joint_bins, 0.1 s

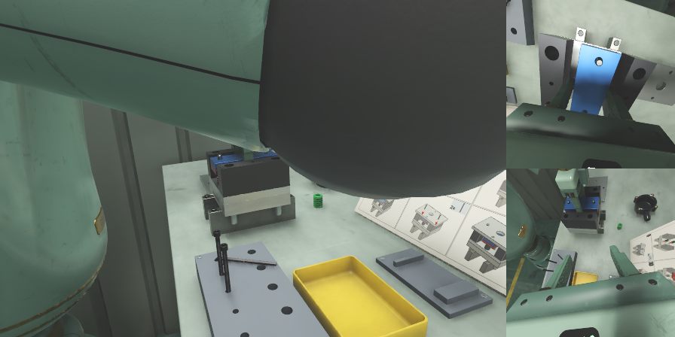R joints 76 35 -52 84 -107 112 82, 511 -116 248, -23 67 -70, 95 32 0, 70. L joints 89 35 -86 116 119 -113 -61, 417 117 138, 0 0 -100, -1 100 0, 58. Torso joints 304. Base. Camera 265 -479 287, 26 92 -27, 95 -29 -7

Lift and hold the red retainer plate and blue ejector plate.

128 128 128 128 128 128 128 161 127 128 128 128 126 129 128 134 128 128 128 128
